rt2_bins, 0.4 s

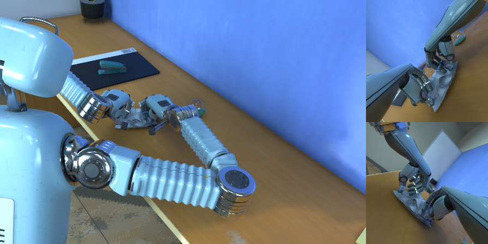R 547 -228 17, 22 15 -96, 78 56 27, 0, tips 16 83 124, 24 100 126, 6 99 126, -11 97 123, -28 100 106. L 534 -134 23, 21 10 -97, -97 18 -19, 19, tips 16 -62 127, 25 -97 127, 7 -98 127, -12 -98 123, -27 -101 107. Camera -467 -413 750, 81 5 -58, 13 -99 9

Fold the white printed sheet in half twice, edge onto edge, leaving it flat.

0 128 128 128 128 128 128 255 128 128 128 128 128 128 128 128 128 128 128 128 128 128 128 128 128 129 126 122 128 211 128 128 128 128 128 128 128 128 128 128 128 128 128 128 128
